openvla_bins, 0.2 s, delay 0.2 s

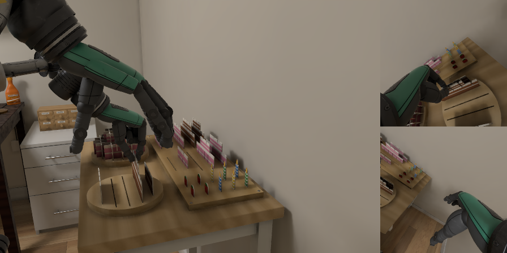R -96 19 440, 1 96 28, 95 -10 29, 96, tips 15 -12 123, 21 106 124, 4 106 125, -13 107 122, -28 104 102. L -130 69 744, 9 93 35, -91 22 -36, 0, tips 15 -40 124, 17 -52 125, 7 -45 64, -10 -42 57, -22 -41 52. Base. Camera 355, -1 -96 -28

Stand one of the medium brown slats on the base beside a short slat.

128 128 128 128 128 128 255 128 128 128 128 128 128 128 128 128 128 128 128 128 128 128 128 130 131 121 129 125 0 128 128 128 128 128 128 128 128 128 128 128 128 128 128 128 128 128 128
